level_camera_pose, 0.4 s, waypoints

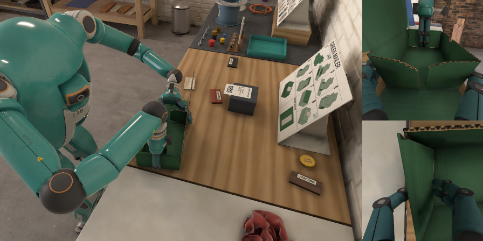R -66 715 538, 1 100 6, 12 -6 99, 36, tips 0 -26 145, 12 27 147, -12 28 147. L -43 705 734, -10 22 -97, -99 0 10, 126, tips 0 91 134, 12 -90 135, -12 -90 136. Base. Camera 742, 1 70 72, 100 -1 0
R483679384501600506512494599036t500500500i500500500m500500500 L489676433490522403401500510126t500500500i500500500m500500500 B500500500

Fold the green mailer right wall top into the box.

R483679384501600507512493599005t500522492i500483495m500483495 Li500499500
